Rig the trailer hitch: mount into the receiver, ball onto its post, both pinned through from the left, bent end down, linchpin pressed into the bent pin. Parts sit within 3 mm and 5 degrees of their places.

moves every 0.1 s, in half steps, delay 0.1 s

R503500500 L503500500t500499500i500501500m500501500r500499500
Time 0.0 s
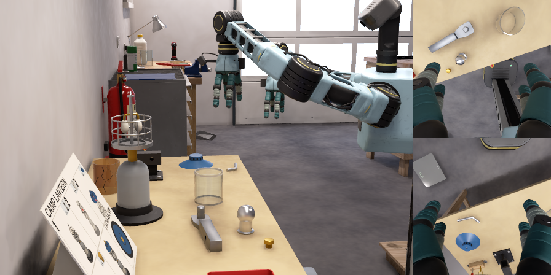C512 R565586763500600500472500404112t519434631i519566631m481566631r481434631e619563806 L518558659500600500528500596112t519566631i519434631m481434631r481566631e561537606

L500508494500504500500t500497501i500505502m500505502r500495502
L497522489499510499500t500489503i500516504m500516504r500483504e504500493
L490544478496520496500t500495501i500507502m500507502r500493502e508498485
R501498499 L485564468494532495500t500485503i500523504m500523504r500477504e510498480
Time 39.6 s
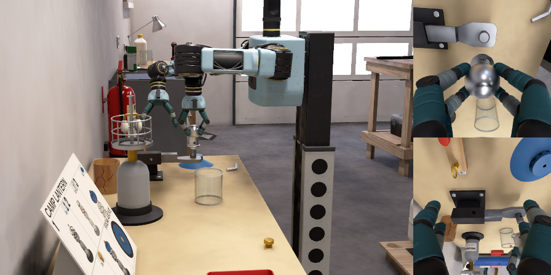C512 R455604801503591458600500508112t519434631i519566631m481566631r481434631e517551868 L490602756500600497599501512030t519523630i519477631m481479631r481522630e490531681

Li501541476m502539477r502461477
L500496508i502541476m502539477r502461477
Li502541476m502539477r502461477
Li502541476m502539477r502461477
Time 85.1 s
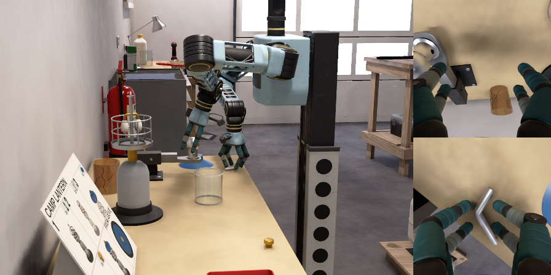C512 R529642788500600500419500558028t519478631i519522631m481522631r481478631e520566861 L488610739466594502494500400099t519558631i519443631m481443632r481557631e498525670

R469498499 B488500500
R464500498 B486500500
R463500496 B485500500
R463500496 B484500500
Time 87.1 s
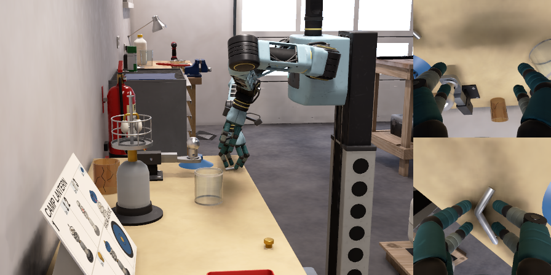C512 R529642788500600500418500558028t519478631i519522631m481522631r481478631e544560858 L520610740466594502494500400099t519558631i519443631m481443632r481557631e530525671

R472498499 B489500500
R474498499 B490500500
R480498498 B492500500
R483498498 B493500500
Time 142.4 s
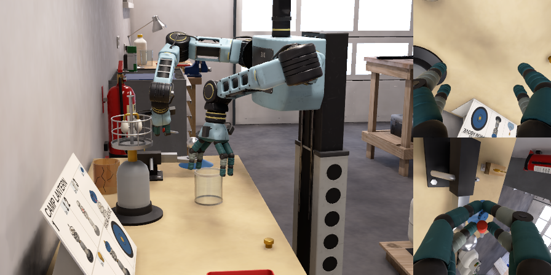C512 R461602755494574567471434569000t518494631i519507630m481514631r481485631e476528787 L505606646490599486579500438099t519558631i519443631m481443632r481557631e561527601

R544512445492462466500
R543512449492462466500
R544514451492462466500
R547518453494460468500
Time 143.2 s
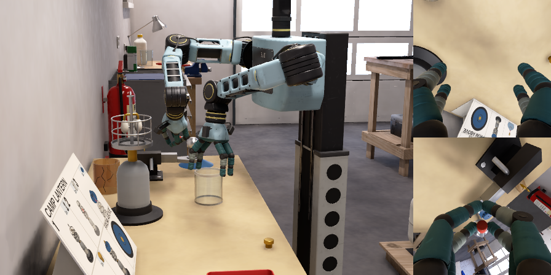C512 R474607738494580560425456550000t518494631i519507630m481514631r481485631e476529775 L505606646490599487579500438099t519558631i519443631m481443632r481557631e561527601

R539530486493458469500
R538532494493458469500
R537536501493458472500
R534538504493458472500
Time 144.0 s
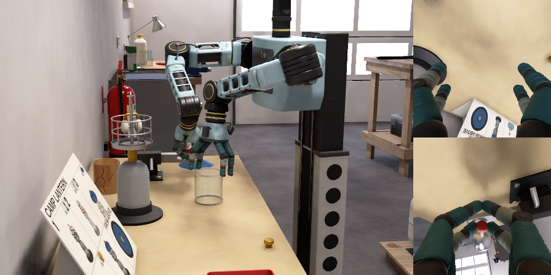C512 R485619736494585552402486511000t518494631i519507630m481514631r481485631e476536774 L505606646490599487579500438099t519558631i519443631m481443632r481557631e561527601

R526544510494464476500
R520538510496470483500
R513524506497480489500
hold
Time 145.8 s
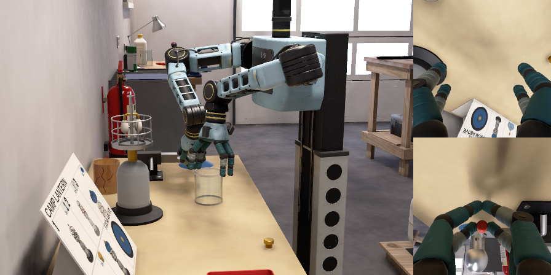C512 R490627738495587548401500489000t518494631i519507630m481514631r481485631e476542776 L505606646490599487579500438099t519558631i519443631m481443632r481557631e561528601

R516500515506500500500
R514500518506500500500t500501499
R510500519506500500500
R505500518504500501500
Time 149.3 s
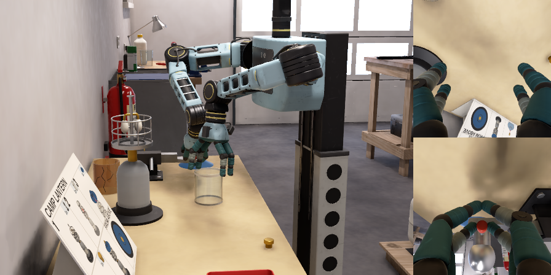C512 R491627748494585552401500489000t518493630i519506630m481514631r481485631e476540783 L505606646490599487579500438099t519558631i519443631m481443632r481557631e561528601

R499500516
R499500516
R499500516
R499498516
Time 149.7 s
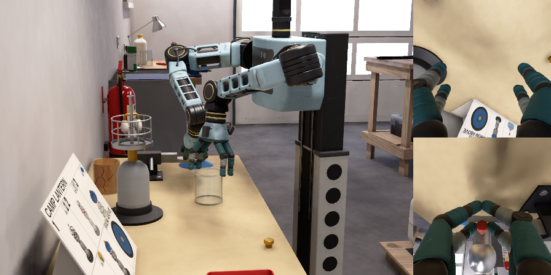C512 R491627751494585552401500489000t518493630i519506630m481514631r481485631e476540785 L505606646490599487579500438099t519558631i519443631m481443632r481557631e561528601

R501498514
R501498511
R500500508i500497499
hold
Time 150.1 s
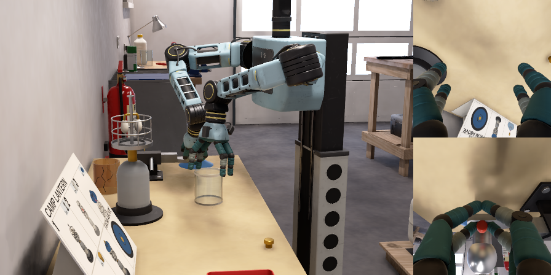C512 R491627753494585552401500489000t518493630i519506630m481514631r481485631e476540787 L505606646490599487579500438099t519558631i519443631m481443632r481557631e561528601

hold
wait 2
R502500504
hold
R502500507
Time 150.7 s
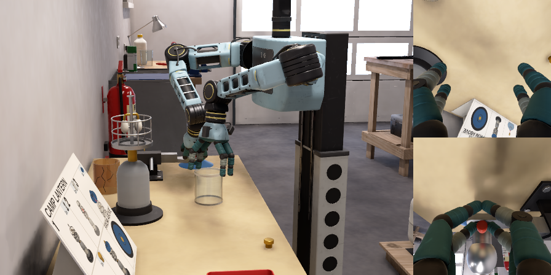C512 R491627753494585552401500489000t518493630i519507630m481514631r481485631e476540787 L505606646490599487579500438099t519558631i519443631m481443632r481557631e561528601

hold
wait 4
R500498503
R502498504
R500498506
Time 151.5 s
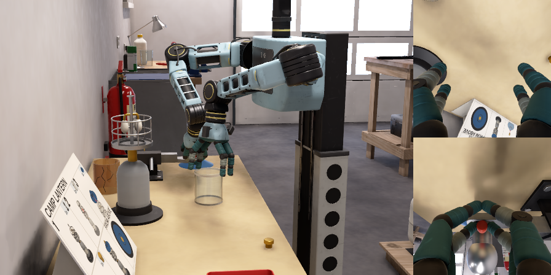C512 R491627754494585552401500489000t518493630i519507630m481514631r481485631e476540788 L505606646490599487579500438099t519558631i519443631m481443632r481557631e561528601

hold
hold
hold
hold
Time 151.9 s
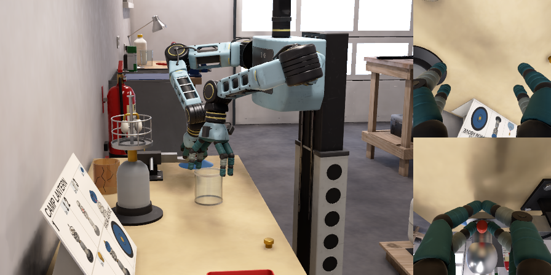C512 R491627754494585552401500489000t518493630i519507630m481514631r481485631e476539788 L505606646490599487579500438099t519558631i519443631m481443632r481557631e561528601

hold
R502500504
R502500507
hold
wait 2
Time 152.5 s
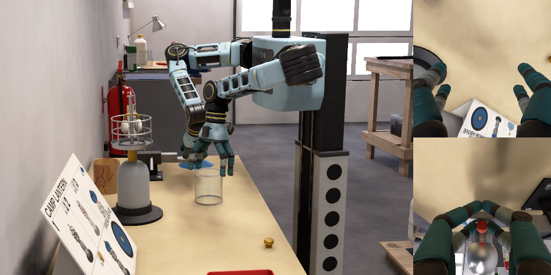C512 R491627755494585552401500489000t518493630i519507630m481514631r481485631e476539789 L505606646490599487579500438099t519558631i519443631m481443632r481557631e561528601

hold
R502500504
R500500506
hold
R499500507
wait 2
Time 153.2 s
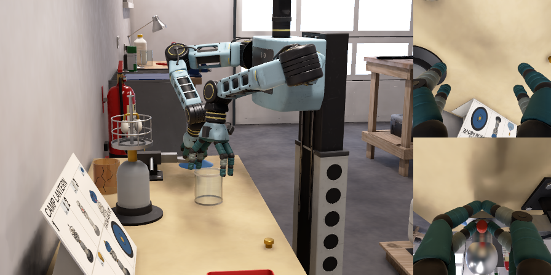C512 R491627755494585552401500489000t518493630i519507630m481514631r481485631e476539789 L505606646490599487579500438099t519558631i519443631m481443632r481557631e561528601

hold
Rt500501500i500498499m500495498r500505498
Rt500494501i500506500m500500499r500500499
Rt500486501i500514501m500506500r500495500
Rt500485501i500515501m500508500r500494500
Rt500490500m500507500r500494500
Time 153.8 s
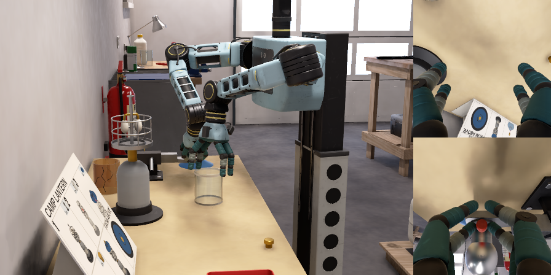C512 R491627756494585552401500489014t518484631i519514631m481517631r481482631e476539789 L505606646490599487579500438099t519558631i519443631m481443632r481557631e561528601

hold
Rr500498500
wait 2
R503498500
R504494496
R505486486
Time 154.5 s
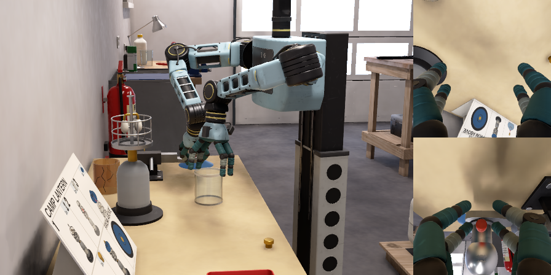C512 R491627756494585552401500489028t519478631i519522631m481522631r481478631e476539789 L505606646490599487579500438099t519558631i519443631m481443632r481557631e561528601

R503474479
R503460473
R500448479497500500500
R496438486494500500500
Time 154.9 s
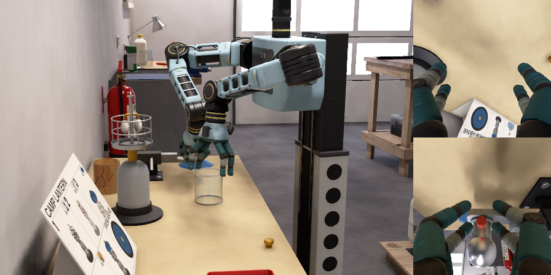C512 R491624753494585552401500489028t519478631i519522631m481522631r481478631e476538788 L505606646490599487579500438099t519558631i519443631m481443632r481557631e561528601

R488430495493502499500
R481428497491502498500
R476432500491502498500
R472440504491500498500
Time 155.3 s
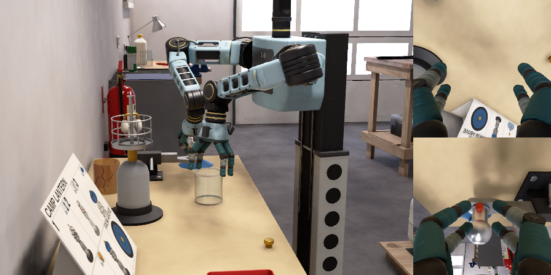C512 R490614751495587549401500490028t519478631i519522631m481522631r481478631e476532791 L505606646490599487579500438099t519558631i519443631m481443632r481557631e561528601

R468446517492500500500
R465452533493500499500
R464458540493500499500
R467468540494500500500
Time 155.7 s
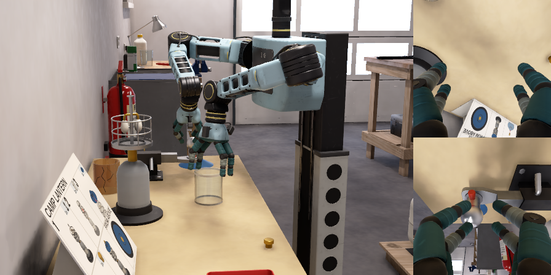C512 R485606752496589544401500490028t519478631i519522631m481522631r481478631e478527798 L505606646490599487579500438099t519558631i519443631m481443632r481557631e561528601

R476478532
hold
R495494509500500500500
hold
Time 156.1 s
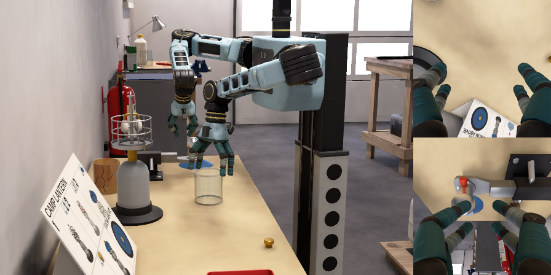C512 R480601758496591542401500489028t519478631i519522631m481522631r481478631e481525806 L505606646490599487579500438099t519558631i519443631m481443632r481557631e561528601

hold
hold
R495500514497500500500
R486502531
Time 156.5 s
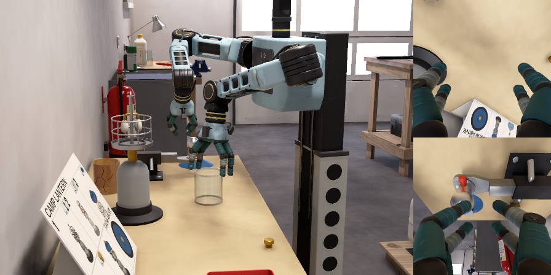C512 R480601758496591542401500490028t519478631i519522631m481522631r481478631e481525807 L505606646490599487579500438099t519558631i519443631m481443632r481557631e561528601

R473504551493500499500
R464504570490500499500
R456506582489500501500
R455508586489502501500
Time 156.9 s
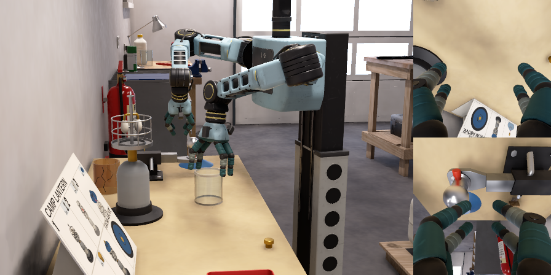C512 R476602764496592539401500490028t519478631i519522631m481522631r481478631e484526814 L505606646490599487579500438099t519558631i519443631m481443632r481557631e561528601

R452508586490502499500e555510576
R451508585490500499500e556510569
R451506585490500499500e559510566
R451506585489500501500e560514562
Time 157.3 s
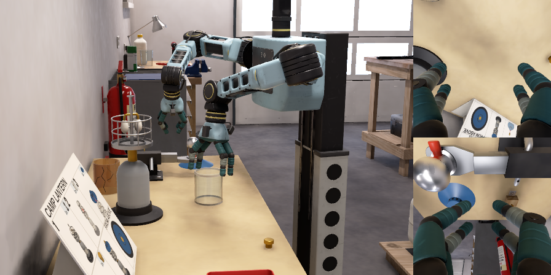C512 R469603777497594533400501490028t519478631i519522631m481522631r481478631e493527827 L505606646490599487579500438099t519558631i519443631m481443632r481557631e561527601

R451506585489500501500
R450506586489500501500
R450508586489500501500
R451506585489502501500
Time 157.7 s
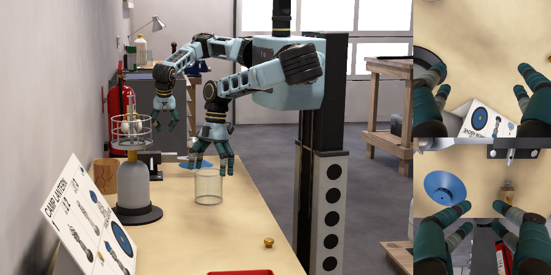C512 R461604789498596527400500490028t519478631i519522631m481522631r481478631e502530836 L505606646490599487579500438099t519558631i519443631m481443632r481557631e561527601

R456506573492502500500
R466504559494500500500
R479504538497500500500
hold
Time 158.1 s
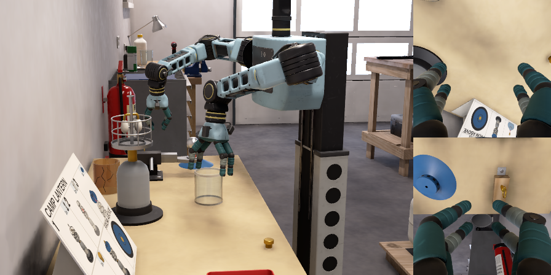C512 R454605801498598522400500491028t519478631i519522631m481522631r481478631e508532840 L505606646490599486579500438099t519558631i519443631m481443632r481557631e560527601

hold
hold
hold
hold
hold
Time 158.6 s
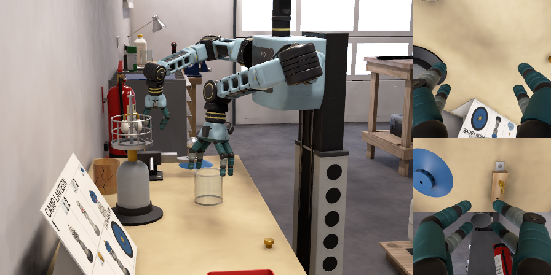C512 R452606804498598521400500491028t519478631i519522631m481522631r481478631e509532841 L505606646490599486579500438099t519558631i519443631m481443632r481557631e560527601

R503498497
hold
R503498497
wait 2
R492506503t500501500i500498500m500499500r500501500
R481514507t500504499i500493498m500494498r500506498
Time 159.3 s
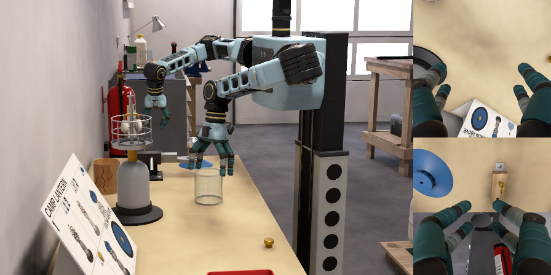C512 R452606803498598521400500491028t519478631i519522631m481522631r481478631e509532841 L505606646490599486579500438099t519558631i519443631m481443632r481557631e560527601

R464526511t500501500i500499500m500499500r500501500
R454536512
R450544514499500501500m500501501
R454548515
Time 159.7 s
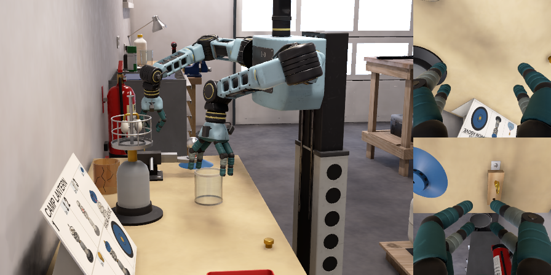C512 R448609805499598521400501491024t519479631i519520631m481520631r481480631e505532839 L505606646490599486579500438099t519558631i519443631m481443632r481557631e560527601

R461552514
R471554509
R482558502
R490560499
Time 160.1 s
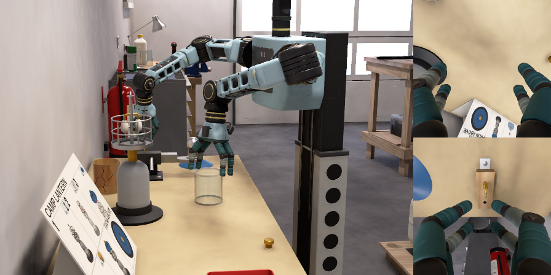C512 R441617807499598521400501491026t519479631i519521631m481521631r481479631e500533835 L505606646490599486579500438099t519558631i519443631m481443632r481557631e560527601

R496564499
R499566499
R503560500
R503548500
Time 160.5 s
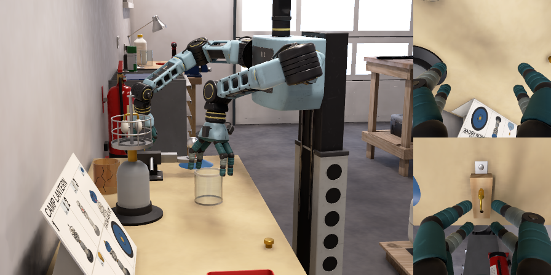C512 R439627807499598521400500491026t519479631i519521631m481521631r481479631e497536831 L505606646490599486579500438099t519558631i519443631m481443632r481557631e560527601

R503530500
hold
hold
hold
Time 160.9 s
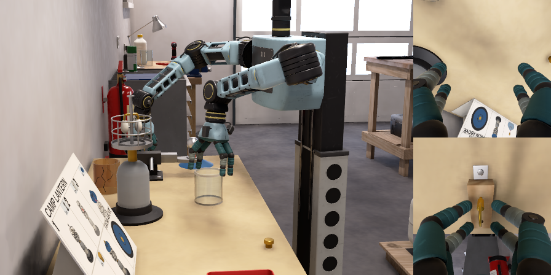C512 R439633807498598521400500491026t519479631i519521631m481521631r481479631e495538830 L505606646490599486579500438099t519558631i519443631m481443632r481557631e560527601

hold
R503500503t500502499i500496499m500496499r500503499
Rt500506498i500490497m500491497r500509497
R503502505t500501500i500497500m500498500r500502500
R503502505t500503500i500495499m500495499r500505499
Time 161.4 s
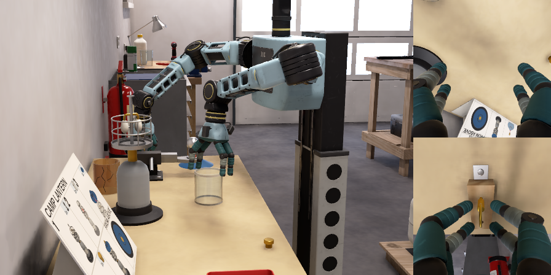C512 R440634807498598521400500491020t519481630i519517631m481517630r481482630e495538830 L505606646490599486579500438099t519558631i519443631m481443632r481557631e560527601

Rt500498501i500501501m500502501r500498501
Rt500502500i500495499m500496499r500504499
Rt500502501i500501501m500501501r500500501
Rt500502500i500498500m500498500r500502500
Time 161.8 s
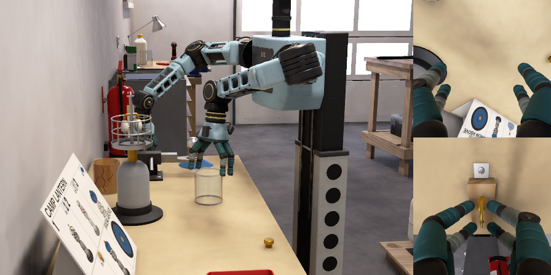C512 R440634807498598521400500491015t519483630i519513630m481514630r481485630e495538830 L505606646490599486579500438099t519558631i519443631m481443632r481557631e560527601

Ri500502501m500501501r500499501
Rm500501501
Rt500504501i500496501m500497501r500503501
Rm500496500
Rt500504500i500495500m500495500r500504500
Rt500506500i500494500m500495500r500505500
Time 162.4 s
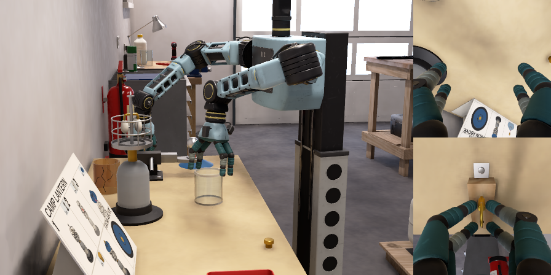C512 R440634807498598521400500491009t518487631i519512631m481513631r481487631e495538830 L505606646490599486579500438099t519558631i519443631m481443632r481557631e560527601

Rt500501499i500499499m500495500r500505500
Rm500495500r500505500
Rt500500499m500495500r500505500
Rt500504499i500494498m500498499r500502499
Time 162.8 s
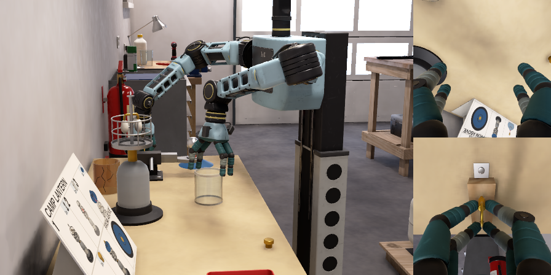C512 R440634807498598521400500491007t518488631i519511632m481507631r481492631e495538830 L505606646490599486579500438099t519558631i519443631m481443632r481557631e560527601

Rt500507498i500490497m500494497r500506497
Rt500505499i500492498m500496498r500504498
Rm500496498
hold
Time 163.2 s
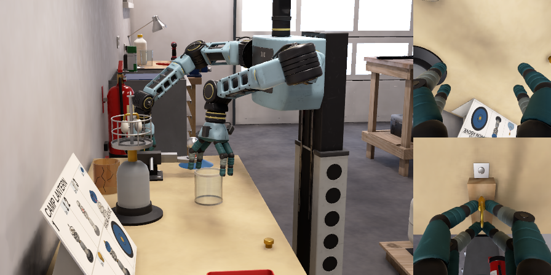C512 R440634807498598521400500491005t518489631i519510632m481506631r481493631e495538830 L505606646490599486579500438099t519558631i519443631m481443632r481557631e560527601

Rt500505498r500504498
Ri500492497m500496498
hold
hold
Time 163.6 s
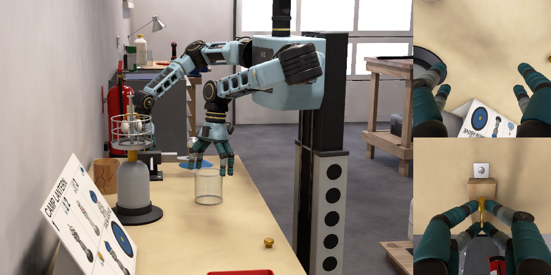C512 R440634807498598521400500491005t518489631i519510632m481506631r481493631e495538830 L505606646490599486579500438099t519558631i519443631m481443632r481557631e560527601

R503494500t500505498m500495498r500505498
R503488500i500491496
R503478500m500495497
R503472500t500506498r500505497
R503468500i500491496m500494497r500506497
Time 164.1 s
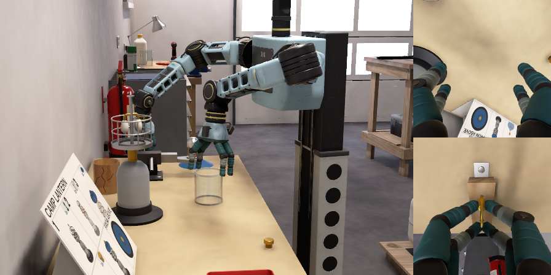C512 R440633808498598521400500491005t518489631i519510632m481506631r481493631e496538831 L505606646490599486579500438099t519558631i519443631m481443632r481557631e560527601

R503468500
R501468501i500490496
R501468501
R500472500r500506497
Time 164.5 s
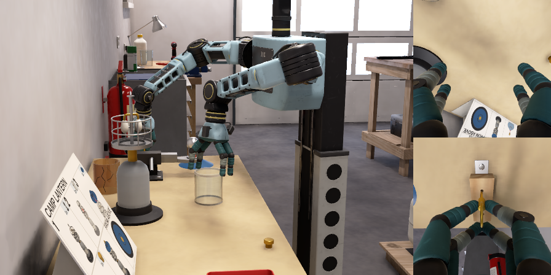C512 R440628808498598521400500491005t518489631i519510632m481506630r481494630e497537832 L505606646490599486579500438099t519558631i519443631m481443632r481557631e560527601

R500476500t500507497m500493497
Ri500489496r500507497
hold
Ri500489495
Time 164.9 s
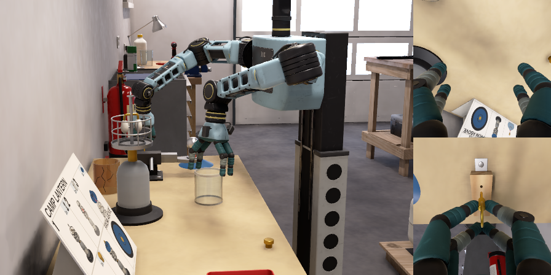C512 R440624808498598521400500491005t518489631i519510632m481506630r481494630e498536833 L505606646490599486579500438099t519558631i519443631m481443632r481557631e560527601

R503498500i500488495m500492497
hold
Rm500492496r500508496
R503496500t500507497
R505488494i500487494m500492496
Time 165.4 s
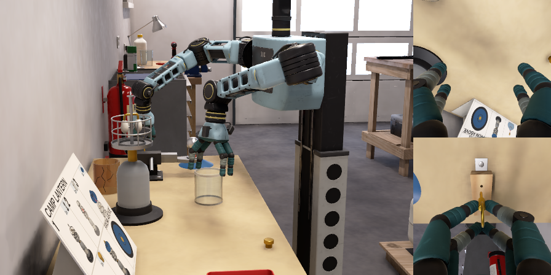C512 R440624808498598521400500491005t518489631i519510632m481505630r481494630e498536833 L505606646490599486579500438099t519558631i519443631m481443632r481557631e560527601

R508476485499498501500
R514460472497498503500t500508497m500491496r500509496
R518448459497496506500
R523448451
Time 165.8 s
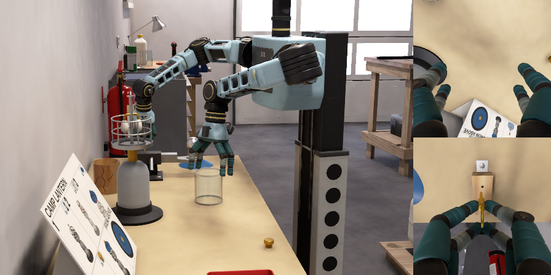C512 R440622806497598520400499490004t518489631i519510632m481505630r481494630e499535834 L504606646490599486579500438099t519558631i519443631m481443632r481557631e560527601

R524452443499498504500
R525460436
R524466431
R524472428
